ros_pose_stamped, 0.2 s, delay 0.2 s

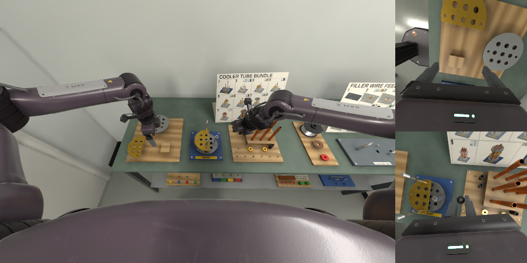R 509 -199 1019, 43 10 -90, 21 -98 0, 17. L 484 213 1002, 0 0 -100, 100 9 0, 106. Base. Head 0 56. Camera 128 -1 1561, 55 0 -83, 0 -100 0
right_pose: {position: {x: 0.5087, y: -0.1988, z: 1.0192}, orientation: {x: -0.969, y: -0.103, z: -0.224, w: 0.026}}
right_gripper: {position: 0.0168}
left_pose: {position: {x: 0.4838, y: 0.2131, z: 1.0015}, orientation: {x: -0.675, y: -0.738, z: -0.001, w: 0.001}}
left_gripper: {position: 0.1065}
base: {forward: 0.0000, left: 0.0000, turn_left: 0.000}
head: {pan: -0.002, tilt: 0.979}

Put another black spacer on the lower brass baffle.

right_pose: {position: {x: 0.5352, y: -0.1059, z: 1.0547}, orientation: {x: -0.968, y: -0.113, z: -0.222, w: 0.029}}
right_gripper: {position: 0.0098}
left_pose: {position: {x: 0.4774, y: 0.2825, z: 0.9985}, orientation: {x: -0.454, y: -0.891, z: 0.001, w: 0.001}}
